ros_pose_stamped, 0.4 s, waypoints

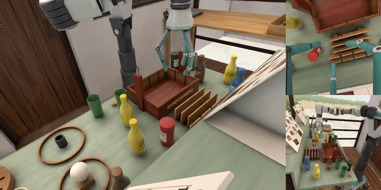R 514 -387 257, -1 0 -100, 91 42 -1, 73, tips 0 -43 200, 37 21 199, -37 22 199. Base. Camera 697 -929 566, -44 67 -60, 87 48 -9
pose: {position: {x: 0.5136, y: -0.3870, z: 0.2567}, orientation: {x: -0.540, y: -0.841, z: 0.003, w: 0.001}}
gripper: {position: 0.0731}
thumb: {thumb_x: 0.0000, thumb_y: -0.0430, thumb_z: 0.1996}
index: {index_x: 0.0370, index_y: 0.0214, index_z: 0.1994}
middle: {middle_x: -0.0373, middle_y: 0.0215, middle_z: 0.1993}
base: {forward: 0.0000, left: 0.0000, turn_left: 0.000}

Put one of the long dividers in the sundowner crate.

pose: {position: {x: 0.5149, y: -0.3874, z: 0.2568}, orientation: {x: -0.540, y: -0.841, z: 0.001, w: -0.002}}
gripper: {position: 0.0695}
thumb: {thumb_x: 0.0000, thumb_y: -0.0406, thumb_z: 0.1995}
index: {index_x: 0.0349, index_y: 0.0204, index_z: 0.1994}
middle: {middle_x: -0.0347, middle_y: 0.0202, middle_z: 0.1996}
